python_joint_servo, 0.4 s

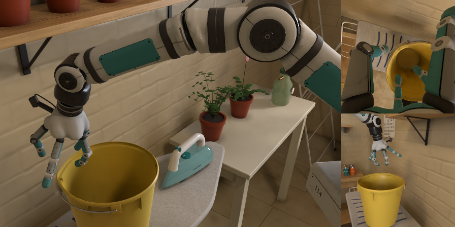R joints 20 47 67 -5 49 155, 756 -269 1236, 25 -16 -95, -96 -15 -23, 80, tips 0 -48 146, 112 -36 130, 28 39 146, -28 39 147, -112 -36 130. Torso joints 930. Camera 580 480 1774, -12 -86 -50, -99 12 2
arm.servo_j([0.350, 0.824, 1.171, -0.081, 0.847, 2.708])
arm.gripper.move(0.080)
arm.move_thumb(0.000, -0.048, 0.146)
arm.move_index(0.112, -0.036, 0.130)
arm.move_middle(0.028, 0.039, 0.146)
arm.move_ring(-0.028, 0.039, 0.147)
arm.move_little(-0.112, -0.036, 0.130)
torso.move(0.930)

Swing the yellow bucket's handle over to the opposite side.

finish()
